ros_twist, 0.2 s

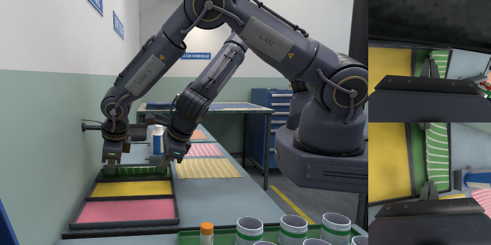R 498 171 30, 47 -22 -86, 37 -83 42, 2. L 632 229 30, 31 -32 -89, 37 -82 43, 2. Base. Camera 213 890 291, 29 -94 -16, -96 -29 0

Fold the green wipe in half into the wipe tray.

right_twist: {linear: {x: -0.008, y: 0.013, z: -0.006}, angular: {x: 0.00, y: 0.00, z: 0.00}}
right_gripper: {position: 0.000}
left_twist: {linear: {x: -0.008, y: 0.012, z: -0.003}, angular: {x: 0.00, y: 0.00, z: 0.00}}
left_gripper: {position: 0.003}
cmd_vel: {linear: {x: 0.000, y: 0.000}, angular: {z: 0.00}}
